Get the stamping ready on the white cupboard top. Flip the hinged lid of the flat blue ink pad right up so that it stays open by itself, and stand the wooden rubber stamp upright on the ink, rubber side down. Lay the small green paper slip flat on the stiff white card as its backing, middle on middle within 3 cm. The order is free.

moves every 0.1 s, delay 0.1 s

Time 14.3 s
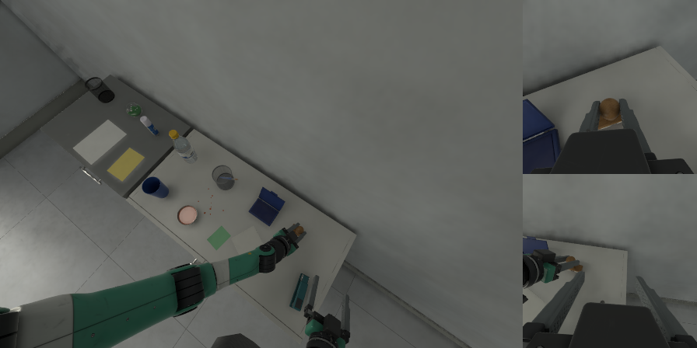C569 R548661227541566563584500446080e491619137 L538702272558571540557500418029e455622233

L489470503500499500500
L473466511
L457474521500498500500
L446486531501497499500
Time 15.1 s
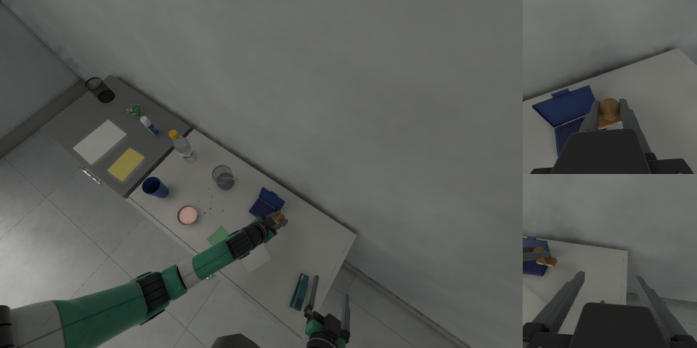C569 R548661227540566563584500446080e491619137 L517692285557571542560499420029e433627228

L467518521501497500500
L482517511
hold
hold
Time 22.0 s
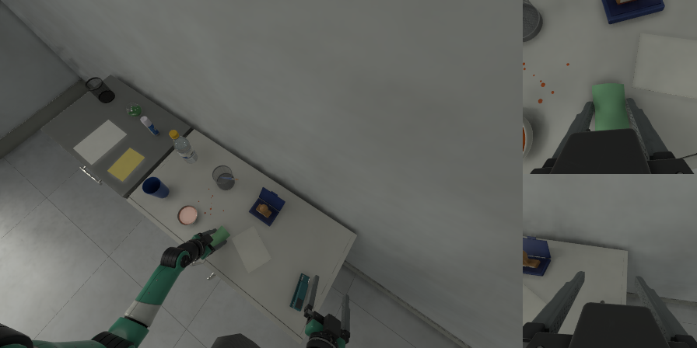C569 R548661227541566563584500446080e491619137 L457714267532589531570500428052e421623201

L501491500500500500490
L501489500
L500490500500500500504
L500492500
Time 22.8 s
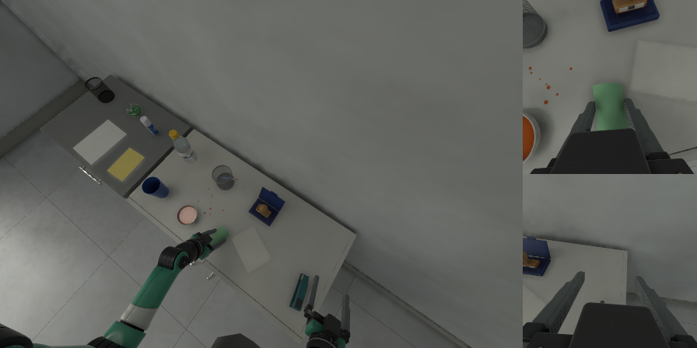C569 R548661227541566563584500446080e491619137 L457709267532589531570500428046e419622199

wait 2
L511500496500503499500
L523500491500506499500
L535500487500509500500
L542500485500510500500
L546500483500511500500
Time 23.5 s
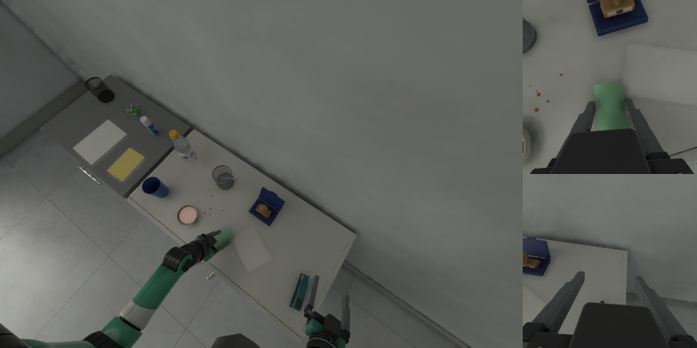C569 R549666223540566564585500448080e493624132 L463715259534589530567500426046e416628196

L547500482500511499500
L546499482500512499500
L543499483500511499500
L536500486499509500500
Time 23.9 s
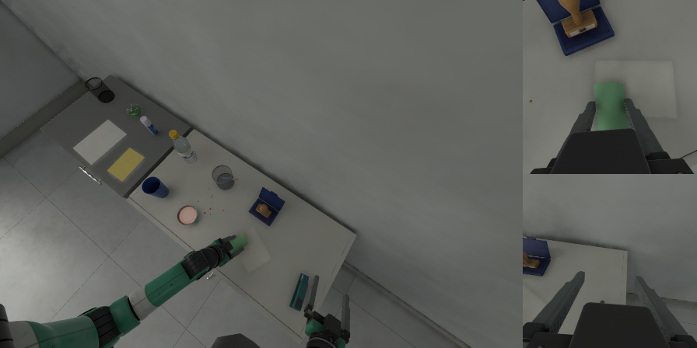C569 R548661227541566563584500446080e491619137 L478710259537589526556501417046e411624213

L528501489499507500500
L517504493
L508508496
L502509498
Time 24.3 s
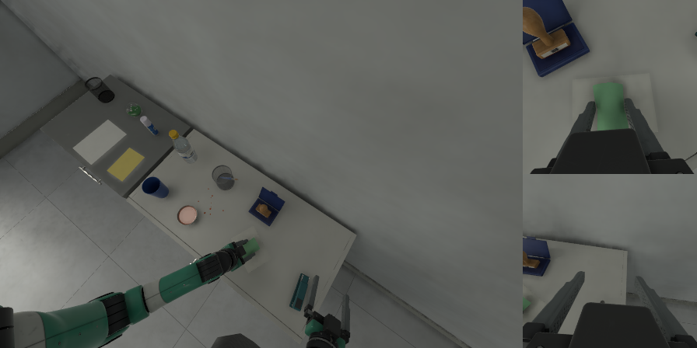C569 R549666223540566564585500448080e493624131 L488715250539589523550500413046e416631213

L501508500
hold
hold
hold
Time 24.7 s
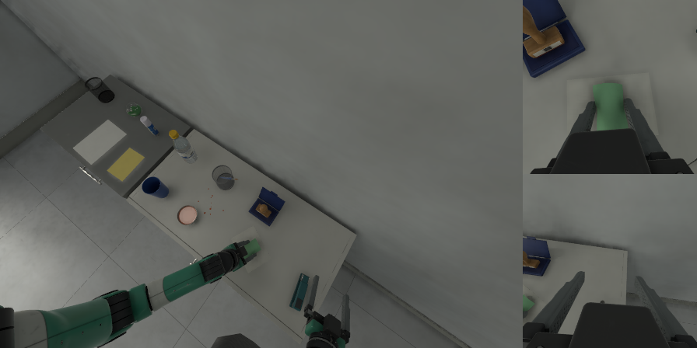C569 R548661227541566563584500446080e491619137 L489713255540589522548500412046e417626220

hold
L500500500500500500512
hold
hold
hold
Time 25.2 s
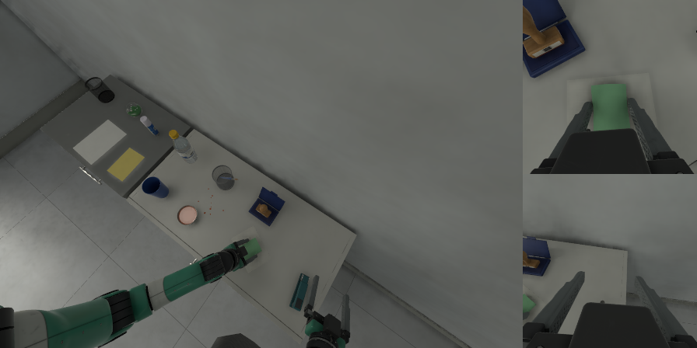C569 R548661227541566563584500446080e491619137 L489713255540589522548500412058e417626220

L500500500500500500514
hold
hold
hold
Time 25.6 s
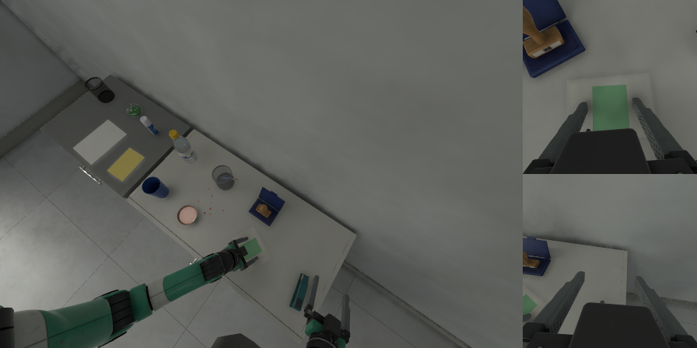C569 R548661227541566563584500446080e491619137 L489713255540589522548500412072e417626220

L498492499501501499500
L494476497502501497500
L486461493503501495500
L476452488503501494500
L472453485503501494500
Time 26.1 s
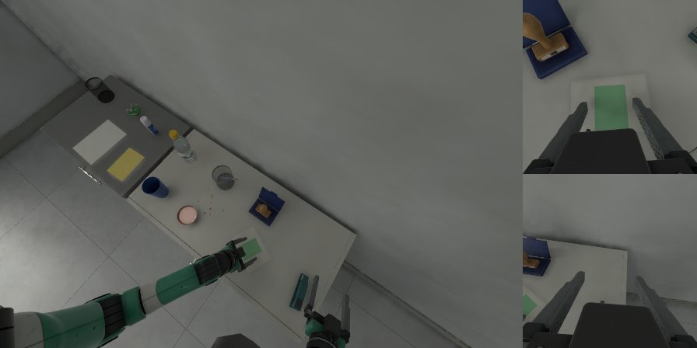C569 R549666223540566564585500448080e493624132 L487711249542588524549500413072e412630211

L473459486503501495500
L481472490
L490484495501500498500
hold
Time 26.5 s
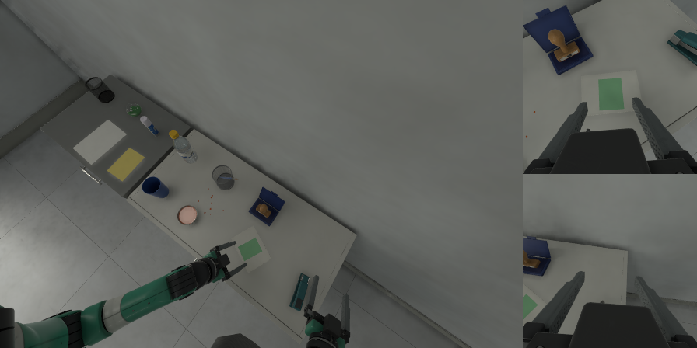C569 R548661227541566563584500446080e491619137 L478692250547584525546500411072e397619212

hold
hold
hold
hold
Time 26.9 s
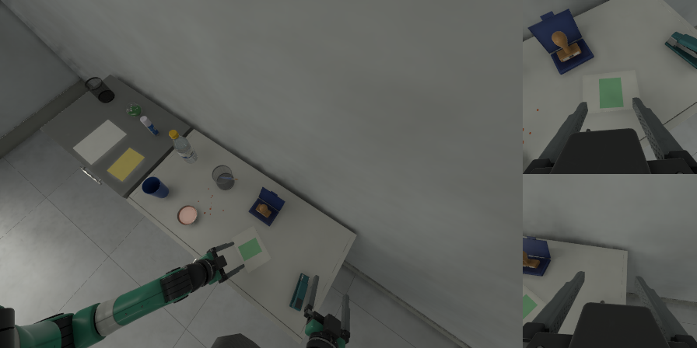C569 R548661227541566563584500446080e491619137 L478691249548584525546500411072e395618211

hold
hold
hold
hold
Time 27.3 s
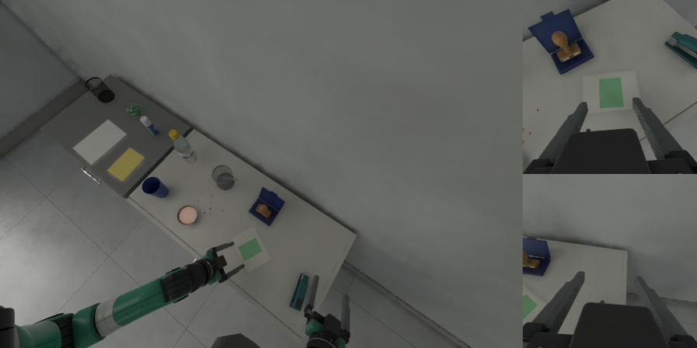C569 R548661227541566563584500446080e491619137 L478691249548584525546500411072e395618211

hold
hold
hold
hold
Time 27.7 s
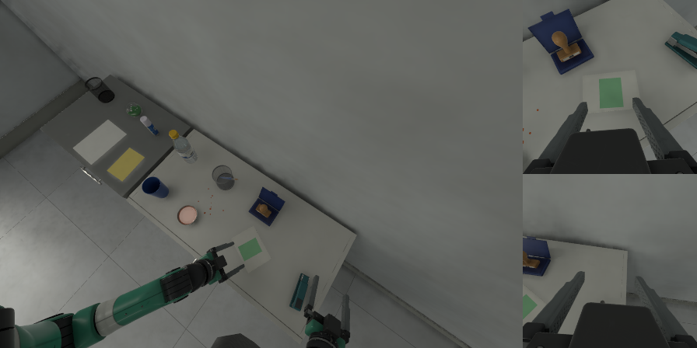C569 R548661227541566563584500446080e491619137 L478691249548584525546500411072e395618211

done
